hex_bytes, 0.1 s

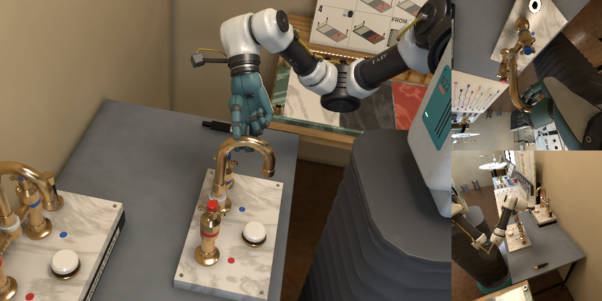R 78 623 691, -13 11 -99, 43 90 4, 16, tips 13 30 124, 23 60 125, 5 62 125, -10 43 56, -22 42 51. Base. Camera 938, 6 69 73, 100 -8 0

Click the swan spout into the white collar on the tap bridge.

80F819801800800800FE6800800800800800800800800800800800800800800800800800800
